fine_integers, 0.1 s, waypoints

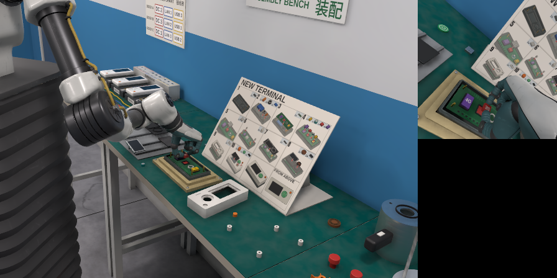R 293 -436 46, 0 0 -100, 77 -64 0, 4, tips 18 33 107, 18 59 108, 7 45 63, -10 43 56, -22 42 50. Base. Camera -791 -803 625, 88 24 -41, 29 -96 5
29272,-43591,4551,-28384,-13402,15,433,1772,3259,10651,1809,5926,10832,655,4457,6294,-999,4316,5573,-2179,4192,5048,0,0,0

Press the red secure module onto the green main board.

29363,-43712,2942,-28495,-13151,-5,0,1819,3738,10326,1924,5210,10468,656,4459,6286,-1031,4256,5596,-2121,4150,5079,21,40,4
